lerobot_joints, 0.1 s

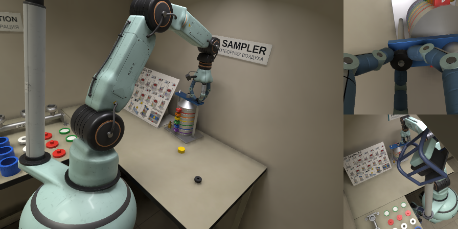R joints 17 17 86 3 68 -48, 479 -144 233, 0 0 -100, 86 50 0, 23, tips 0 -18 145, 18 8 145, -17 10 146. Torso joints 202. Base. Camera -434 -408 586, 82 36 -43, 44 -89 10
{"j1.pos": 17.2, "j2.pos": 16.9, "j3.pos": 85.7, "j4.pos": 3.4, "j5.pos": 67.5, "j6.pos": -48.4, "grip.pos": 16, "thumb_x.pos": 0.0, "thumb_y.pos": -18.5, "thumb_z.pos": 145.1, "index_x.pos": 17.9, "index_y.pos": 7.8, "index_z.pos": 145.4, "middle_x.pos": -17.5, "middle_y.pos": 9.9, "middle_z.pos": 145.6, "t1.pos": 201.5, "forward.pos": 0.0, "left.pos": 0.0, "turn_left.pos": 0.0}

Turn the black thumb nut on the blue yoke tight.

{"j1.pos": 17.3, "j2.pos": 17.0, "j3.pos": 85.6, "j4.pos": 3.4, "j5.pos": 67.5, "j6.pos": -23.6, "grip.pos": 6, "thumb_x.pos": 0.0, "thumb_y.pos": 4.4, "thumb_z.pos": 132.2, "index_x.pos": -15.1, "index_y.pos": -4.2, "index_z.pos": 123.4, "middle_x.pos": 12.4, "middle_y.pos": -8.6, "middle_z.pos": 123.7, "t1.pos": 201.6, "forward.pos": -0.1, "left.pos": 0.0, "turn_left.pos": 0.0}
